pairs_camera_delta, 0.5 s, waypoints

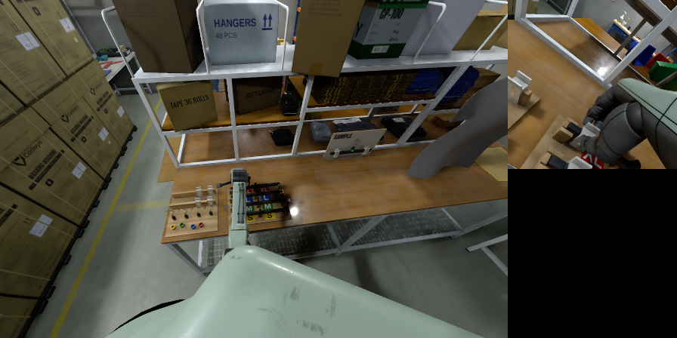R -102 95 1020, -1 64 77, -14 -76 63, 16, tips 19 35 148, 30 70 150, 8 71 149, -13 51 67. Base. Head -69 49. Camera 911, 0 -66 -75

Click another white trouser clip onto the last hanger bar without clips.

position x=+0 y=+1 z=-1 rotation rx=-0.4 ry=+0.0 rz=-0.1 grip=+1 thumb thumb_x=+0 thumb_y=-1 thumb_z=+0 index index_x=+0 index_y=+1 index_z=+0 middle middle_x=-1 middle_y=+0 middle_z=+0 ring ring_x=+0 ring_y=-1 ring_z=+1 | base forward=+0 left=+0 turn_left=+0.0
